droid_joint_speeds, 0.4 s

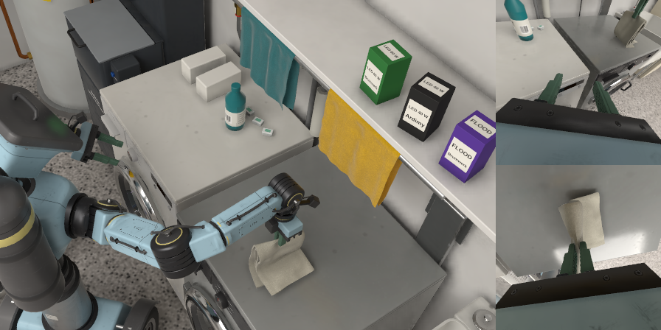R joints 45 135 -55 83 118 -93 3, 88 -703 143, -2 -2 -100, -70 -71 3, 8. L joints 72 6 -60 129 -125 70 31, 270 -170 147, 17 -88 -45, -99 -15 -7, 58. Torso joints 116. Camera -727 -746 1422, 63 11 -77, 21 -98 3

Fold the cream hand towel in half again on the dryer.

[-0.04, -0.04, -0.07, 0.59, -0.16, 0.35, 0.54, 0.96, 0.00, 0.00, 0.00, 0.00, 0.00, 0.00, 0.00, 0.47, 0.000]
